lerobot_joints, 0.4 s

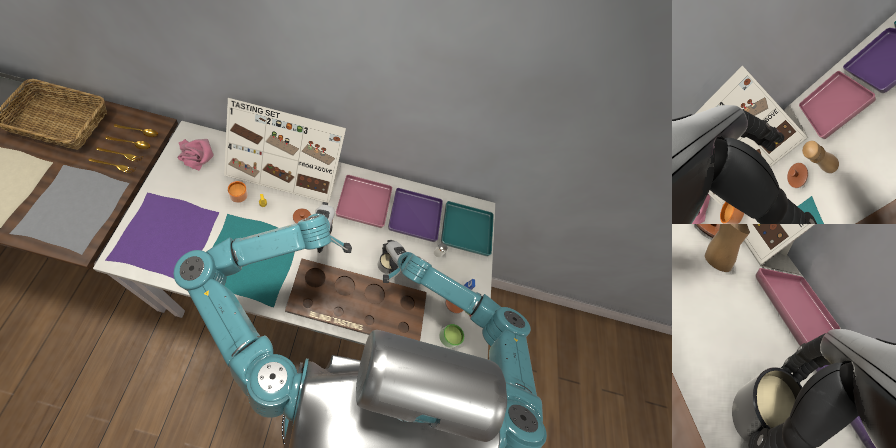R joints 62 20 -82 85 30 -58 55, 536 -31 857, 0 0 -100, 94 34 0, 62, tips 15 6 124, 21 84 125, 4 83 125. L joints 80 52 -67 121 54 -88 63, 491 209 1082, 0 0 -100, -100 0 0, 96, tips 15 12 123, 21 -106 124, 4 -106 125. Torso joints 355. Base. Camera 14 185 2051, 46 -1 -89, 17 -98 10
{"right_j1.pos": 62.3, "right_j2.pos": 20.1, "right_j3.pos": -82.2, "right_j4.pos": 84.8, "right_j5.pos": 30.0, "right_j6.pos": -58.4, "right_j7.pos": 54.6, "right_grip.pos": 65, "right_thumb_x.pos": 15.1, "right_thumb_y.pos": 6.5, "right_thumb_z.pos": 124.4, "right_index_x.pos": 21.1, "right_index_y.pos": 83.5, "right_index_z.pos": 125.3, "right_middle_x.pos": 4.2, "right_middle_y.pos": 83.3, "right_middle_z.pos": 125.1, "left_j1.pos": 80.2, "left_j2.pos": 52.1, "left_j3.pos": -67.3, "left_j4.pos": 121.2, "left_j5.pos": 53.9, "left_j6.pos": -87.9, "left_j7.pos": 63.4, "left_grip.pos": 100, "left_thumb_x.pos": 15.2, "left_thumb_y.pos": 12.0, "left_thumb_z.pos": 123.1, "left_index_x.pos": 21.2, "left_index_y.pos": -105.7, "left_index_z.pos": 124.2, "left_middle_x.pos": 4.1, "left_middle_y.pos": -106.2, "left_middle_z.pos": 125.3, "t1.pos": 355.0, "forward.pos": 0.0, "left.pos": 0.0, "turn_left.pos": 0.0}

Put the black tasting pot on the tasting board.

{"right_j1.pos": 63.4, "right_j2.pos": 20.8, "right_j3.pos": -81.4, "right_j4.pos": 87.0, "right_j5.pos": 31.1, "right_j6.pos": -60.5, "right_j7.pos": 54.4, "right_grip.pos": 48, "right_thumb_x.pos": 16.0, "right_thumb_y.pos": 26.9, "right_thumb_z.pos": 122.5, "right_index_x.pos": 20.2, "right_index_y.pos": 70.5, "right_index_z.pos": 124.3, "right_middle_x.pos": 4.2, "right_middle_y.pos": 76.3, "right_middle_z.pos": 124.1, "left_j1.pos": 80.2, "left_j2.pos": 52.1, "left_j3.pos": -67.3, "left_j4.pos": 121.2, "left_j5.pos": 53.9, "left_j6.pos": -87.9, "left_j7.pos": 63.4, "left_grip.pos": 100, "left_thumb_x.pos": 15.2, "left_thumb_y.pos": 12.0, "left_thumb_z.pos": 123.1, "left_index_x.pos": 21.2, "left_index_y.pos": -105.7, "left_index_z.pos": 124.2, "left_middle_x.pos": 4.1, "left_middle_y.pos": -106.2, "left_middle_z.pos": 125.3, "t1.pos": 355.1, "forward.pos": 0.0, "left.pos": 0.0, "turn_left.pos": 0.0}
